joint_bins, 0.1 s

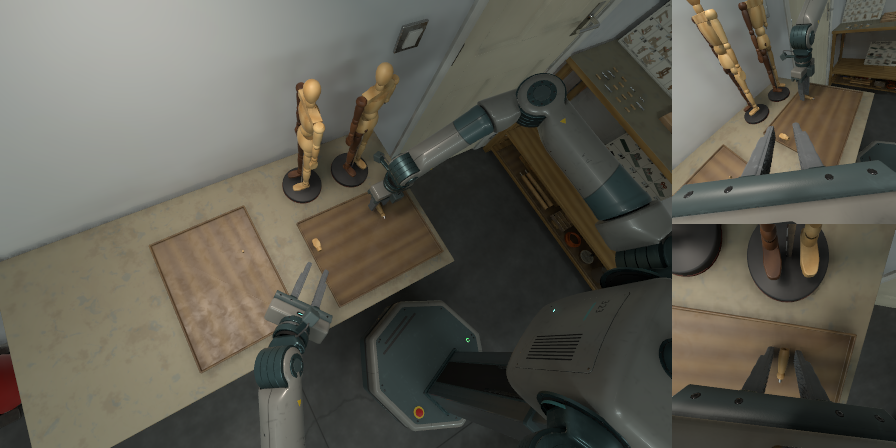R joints 96 22 -125 94 -90 57 90, 626 -127 23, 5 -2 -100, -33 -94 1, 38. L joints 66 70 -70 112 -64 41 -48, 598 233 230, 32 -78 -54, -94 -33 -8, 33. Torso joints 745. Base. Camera 530 405 1028, 14 -35 -93, -73 -66 14

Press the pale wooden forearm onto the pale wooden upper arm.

128 128 128 128 128 128 128 75 128 128 128 128 128 128 128 66 128 128 128 128
